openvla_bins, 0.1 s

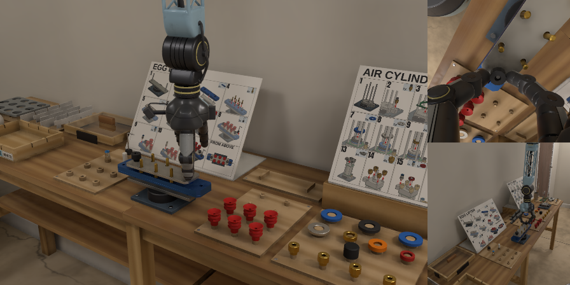R -60 57 1186, 1 93 36, 4 -36 93, 23, tips 0 -25 176, 30 124 157, 0 21 179, -30 125 157. Base. Camera 1381, -1 -93 -36

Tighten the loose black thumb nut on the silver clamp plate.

128 128 128 128 128 128 11 128 132 127 128 125 130 128 124 127 128 124 131 128 128 128
